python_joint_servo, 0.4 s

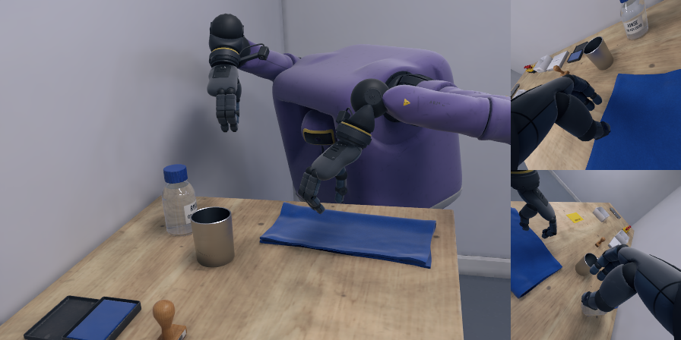R joints 124 -14 -85 52 -81 66 -162, 531 194 221, 0 1 -100, 60 80 1, 34, tips 17 16 105, 26 65 106, 7 65 106. L joints -46 89 72 127 81 -76 39, 442 402 92, -8 -4 -100, -100 -1 8, 34, tips 17 -15 106, 26 -65 107, 7 -65 107. Torso joints 253. Camera 938 1148 478, -40 -85 -33, -89 45 -8
right.servo_j([2.165, -0.248, -1.490, 0.908, -1.421, 1.161, -2.832])
right.gripper.move(0.034)
right.move_thumb(0.017, 0.016, 0.105)
right.move_index(0.026, 0.065, 0.106)
right.move_middle(0.007, 0.065, 0.106)
left.servo_j([-0.810, 1.560, 1.260, 2.208, 1.406, -1.320, 0.673])
left.gripper.move(0.034)
left.move_thumb(0.017, -0.015, 0.106)
left.move_index(0.026, -0.065, 0.107)
left.move_middle(0.007, -0.065, 0.107)
torso.move(0.253)

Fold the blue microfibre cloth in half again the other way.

right.servo_j([2.166, -0.247, -1.489, 0.909, -1.423, 1.164, -2.832])
right.move_thumb(0.017, 0.015, 0.105)
left.servo_j([-0.822, 1.713, 1.204, 2.142, 1.627, -1.092, 0.236])
